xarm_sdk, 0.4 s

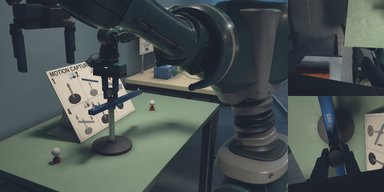R 450 70 199, 0 0 -100, 98 22 0, 27. L 295 414 388, 0 0 -100, 0 -100 0, 110. Base. Camera -262 786 507, 59 -75 -29, -79 -62 0
right.set_servo_cartesian([449.6, 69.7, 199.3, 180.0, 0.1, 102.5])
right.set_gripper_position(208)
left.set_servo_cartesian([295.4, 413.5, 388.2, -180.0, 0.0, 0.0])
left.set_gripper_position(850)
base.move(0.0, 0.0, 0.0)

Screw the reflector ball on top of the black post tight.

right.set_servo_cartesian([448.7, 70.1, 198.3, 180.0, 0.0, 133.4])
right.set_gripper_position(324)
left.set_servo_cartesian([295.5, 413.9, 388.1, -180.0, 0.0, 0.0])
base.move(0.0, -0.1, 0.0)
